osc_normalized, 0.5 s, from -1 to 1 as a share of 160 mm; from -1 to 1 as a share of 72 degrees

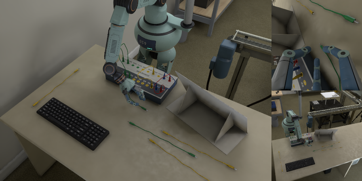R 512 229 70, -9 72 -69, 8 -68 -73, 38, tips 0 -27 147, 24 14 147, -23 14 147. Base. Camera 1336 759 1147, -58 -39 -71, -56 83 0

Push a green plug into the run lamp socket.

[0.023, -0.183, -0.110, 0.018, 0.003, 0.006, 0.47, 0.000, 0.000, 0.000, 0.000, 0.000, 0.000, 0.000, 0.000, 0.000, 0.000, 0.000, 0.000]
